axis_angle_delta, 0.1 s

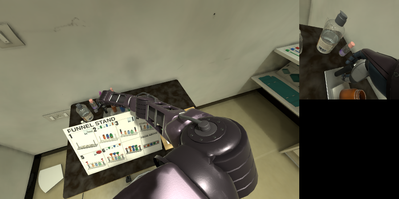R 641 -124 83, 1 0 -100, 99 10 1, 31, tips 13 18 105, 20 61 105, 6 61 105, -8 34 53, -18 33 49. Base. Head -42 52. Camera 107 -52 743, 45 -41 -79, -68 -74 0

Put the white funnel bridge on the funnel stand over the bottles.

position: 0.0 0.0 0.6; rotation: 0.62 0.78 0.05 0.1; gripper: 3.1; thumb: 0.0 0.0 0.0; index: 0.0 0.0 0.0; middle: 0.0 0.0 0.0; ring: 0.0 0.0 0.1; little: 0.1 0.0 0.1
base: 0.0 0.0 0.0
head: 0.1 0.0
